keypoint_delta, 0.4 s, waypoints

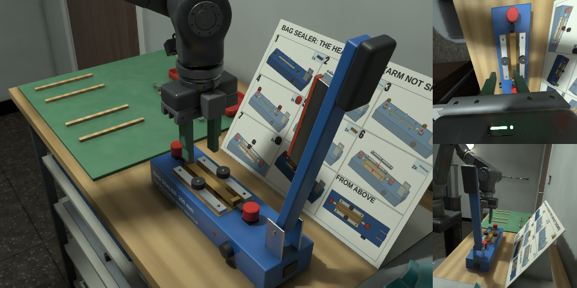R -22 419 617, 0 100 -1, 81 1 58, 38. Base. Camera 571, 0 55 83, 100 -1 0

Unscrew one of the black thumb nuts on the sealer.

R494539507501501500499500503
